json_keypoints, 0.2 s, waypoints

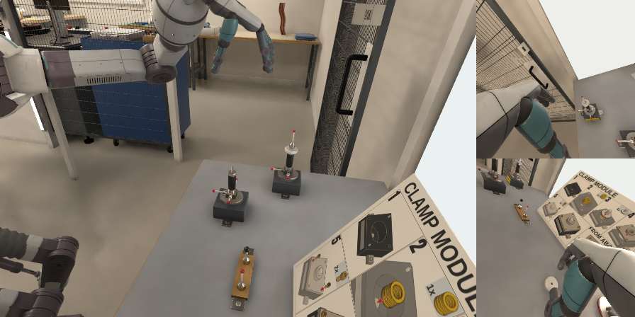R 538 -619 32, -1 0 -100, 98 17 0, 28, tips 24 25 133, 25 92 135, 8 54 93. L 774 14 335, 0 0 -100, -100 0 0, 119, tips 21 14 152, 30 -130 154, 6 -130 154. Base. Camera 582 -694 496, 22 83 -52, 97 -24 3
{"right": {"points": [538.2, -618.9, 151.7, 514.1, -622.8, 31.8, 561.0, -614.5, 31.6], "thumb": [23.7, 24.8, 132.9], "index": [24.7, 91.6, 135.1], "middle": [8.4, 54.1, 92.9]}, "left": {"points": [774.2, 14.0, 454.5, 704.7, 14.0, 334.6, 843.7, 14.0, 334.5], "thumb": [21.4, 13.5, 151.9], "index": [29.9, -129.6, 153.6], "middle": [5.8, -130.1, 154.5]}, "base": [0.0, 0.0, 0.000]}

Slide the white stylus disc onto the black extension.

{"right": {"points": [538.6, -620.6, 145.3, 514.6, -624.4, 25.4, 561.4, -616.1, 25.1], "thumb": [23.8, 24.6, 132.7], "index": [24.6, 91.9, 134.9], "middle": [8.4, 54.0, 93.5]}}
